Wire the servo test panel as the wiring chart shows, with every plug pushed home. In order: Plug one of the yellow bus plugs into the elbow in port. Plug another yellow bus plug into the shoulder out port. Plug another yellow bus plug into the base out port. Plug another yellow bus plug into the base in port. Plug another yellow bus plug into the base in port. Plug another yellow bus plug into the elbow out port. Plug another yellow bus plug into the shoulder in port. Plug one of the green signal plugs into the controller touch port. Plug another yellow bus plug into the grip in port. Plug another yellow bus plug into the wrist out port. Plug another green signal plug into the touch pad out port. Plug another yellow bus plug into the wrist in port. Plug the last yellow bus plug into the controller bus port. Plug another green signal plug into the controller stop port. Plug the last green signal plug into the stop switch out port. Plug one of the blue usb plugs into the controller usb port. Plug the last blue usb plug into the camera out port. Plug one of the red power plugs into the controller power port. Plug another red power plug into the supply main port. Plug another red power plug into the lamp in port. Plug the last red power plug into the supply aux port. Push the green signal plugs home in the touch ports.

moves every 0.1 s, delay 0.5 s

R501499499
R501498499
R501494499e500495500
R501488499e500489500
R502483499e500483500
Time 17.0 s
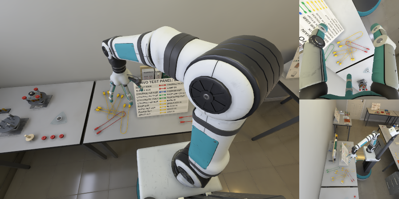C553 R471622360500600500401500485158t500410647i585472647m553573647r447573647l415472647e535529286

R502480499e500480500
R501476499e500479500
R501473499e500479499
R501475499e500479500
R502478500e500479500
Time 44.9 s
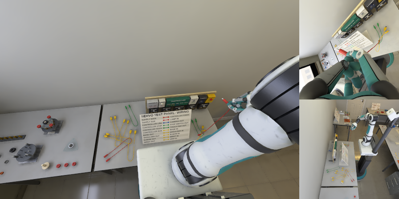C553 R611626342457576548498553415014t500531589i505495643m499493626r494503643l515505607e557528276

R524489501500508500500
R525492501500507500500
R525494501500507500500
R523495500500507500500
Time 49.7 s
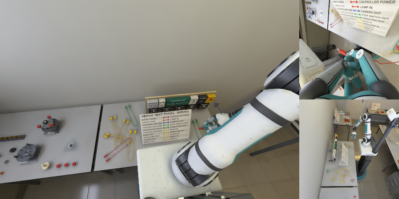C553 R587667325436577497565552445015t500532590i505495643m499493626r494503643l516505606e578536293

R465533497501497502500
R466533496501497501500
R467534495500498500500
R469535494499498500500
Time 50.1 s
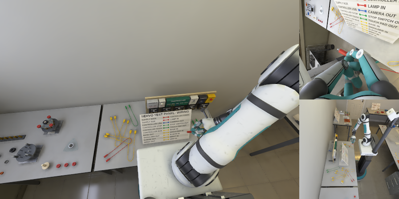C553 R572681325435576497567556451014t500531589i505495643m499493626r494503643l515505606e582540301

R471536493499498499500
R473537492499498498500
R475538491498498497500
R478539491498499496500
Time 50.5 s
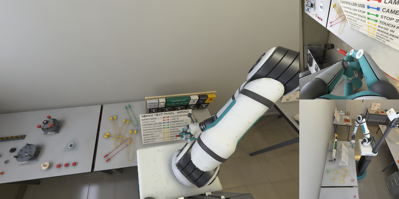C553 R556695323433574495568558455015t500532590i505495643m499493626r494503643l516505606e586549313

R480540491498499495500
R482541490498500495500
R484542490499500495500
R485542489500501495500
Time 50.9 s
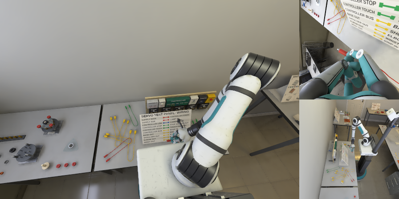C553 R543712320434575490570556457014t500531590i505495643m499493626r494503643l516505606e587563330

R488542489500502494500
R490541488501504494500
R492538489502505494500
R495534491503505494500
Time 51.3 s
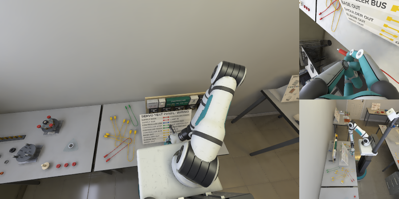C553 R534730316439578486574550456014t500531589i505495643m499493626r494503643l516505606e582582345

R498528495503504496500
R500520497502502497500
R500510499502501498500
hold
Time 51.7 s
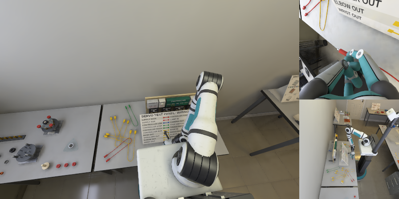C553 R529749312445583487577544453015t500531590i505495643m499493626r494503643l516505606e575602354

hold
hold
hold
hold
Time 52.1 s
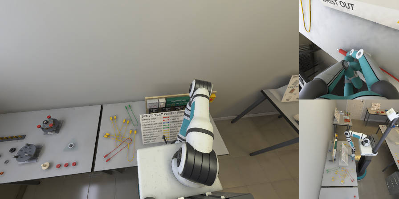C553 R528762309450586493577540451014t500531589i505495643m499493626r494503643l516505606e571616356

hold
R502499499
hold
hold
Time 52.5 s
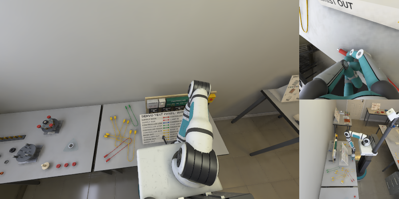C553 R527763309451587494577540451015t500532590i505495643m499493626r494503643l516505606e571617356

hold
hold
hold
R493498501499502500500
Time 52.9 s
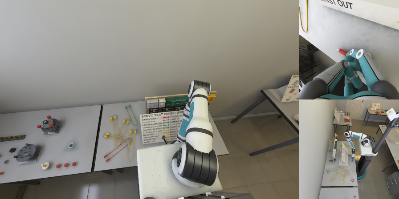C553 R528763309451587494577540451014t500531589i505495643m499493626r494503643l516505606e571617356

R485496502499505500500
R480497502500505500500
R480499502501504501500
R482501502501504501500
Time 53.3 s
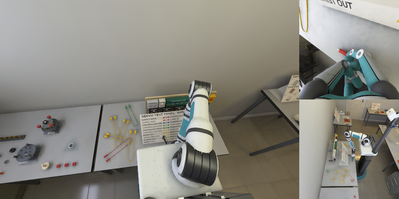C553 R528763309451587494577540451015t500532590i505495643m499493626r494503643l516505606e571617356

R486502501500504500500
R493502500500503500500
hold
hold
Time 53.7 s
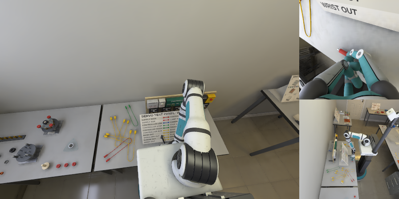C553 R522762311451587496574540446014t500531589i505495643m499493626r494503643l516505606e561617358

R501499499
hold
hold
Ri510497501m489491482r494508501
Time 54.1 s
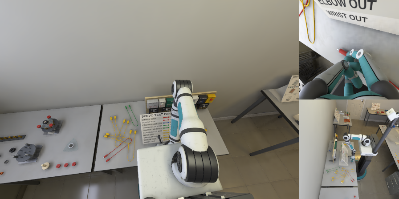C553 R516763312450587498572540443015t500532590i505495643m499493626r494503643l516505606e549618359

hold
Ri510497500r494508500
Ri511497501r493510502
Ri508499502r496508503
Ri505500504r499506504
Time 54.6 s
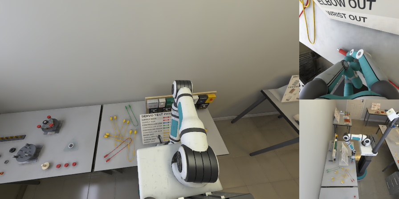C553 R516763311450587499571540443014t500531589i505495643m499493626r494503643l516505606e549619359

Ri502501503
hold
Ri499502500r502500501
Rr503500501
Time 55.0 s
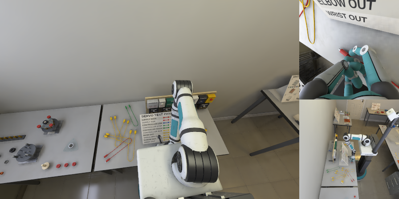C553 R516763311450587499571540443022t500532590i516492643m499493626r488513643l516505606e549619359

hold
Rr503501500
R500498499r503502500
R500490500500498501500r502504500
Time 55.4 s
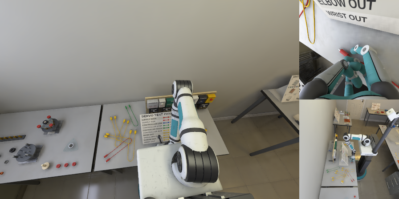C553 R516763311450587499571540443024t500531590i520492646m499492626r487516646l516505606e549618360

R501480501499494501500r499502500
R503470507500488501500r498500500
R505464514502481500500r498499500
R507462522506476500500
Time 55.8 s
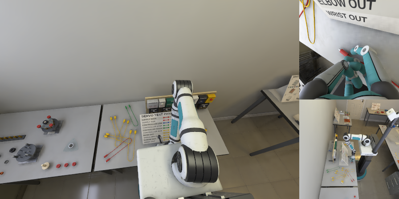C553 R516763312450587499571540443023t500532589i519494646m499492626r489515647l516505606e549618360

R508462528509474500500r499499500
R510463531512474499500
R510464534513474499500
R510464535514474500500
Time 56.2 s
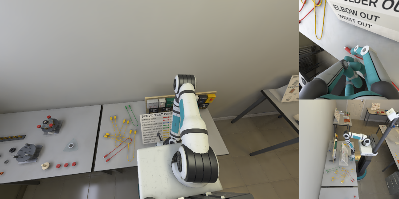C553 R517753314450586492578541453024t500531590i519494646m499492626r489517647l516505606e550608359

R511465535516474500500
R511465534516474500500
R511464533516473500500
R511463529516472501500
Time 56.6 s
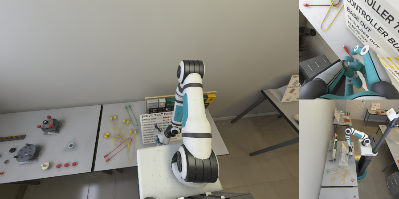C553 R521736326455588487589544492024t500531589i519494646m499492626r488517647l516505606e550583353

R511463525516470501500
R510464523515469500500
R509466523514468500500
R507469523512467500500
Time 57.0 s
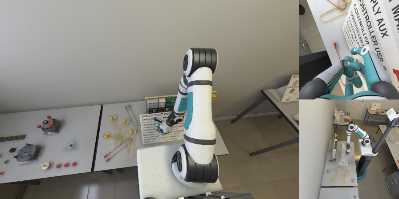C553 R525721342460591491583540538024t500532590i519494646m499492626r488516647l516505606e550564343

R506472524511466500500
R505475530511467499500
R505478535510468498500
R505487529506466498500
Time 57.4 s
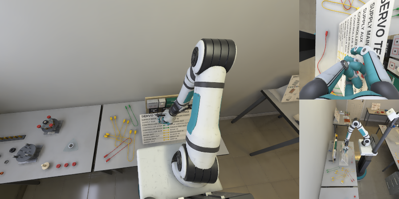C553 R529705354462593496556526579024t500531589i519494646m499492626r488516647l516505606e551550330

R505496520501464498500
R505495516498463497500
R505489517497463497500
R506487517495464497500
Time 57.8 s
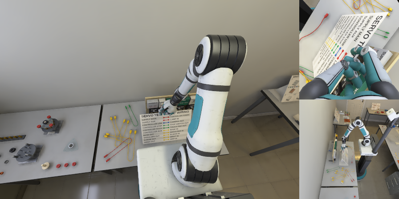C553 R532693367466594494509510599024t500532590i519494646m499492626r488516647l516505606e551544323

R507490515493465496500
R506500508491469496500
R503508501490474496500
R501511496491481497500
